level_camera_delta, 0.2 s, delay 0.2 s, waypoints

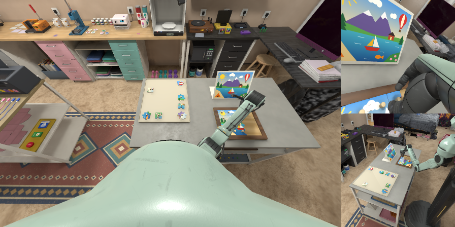R 496 670 478, 3 100 3, 71 -5 70, 14, tips 20 33 148, 21 79 150, 8 52 90, -14 48 80. Base. Head 0 57. Camera 754, -1 84 54, 100 1 0

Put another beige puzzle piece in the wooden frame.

R411498515499487500499t500500500i500500500m500500500r500500500 B500500500
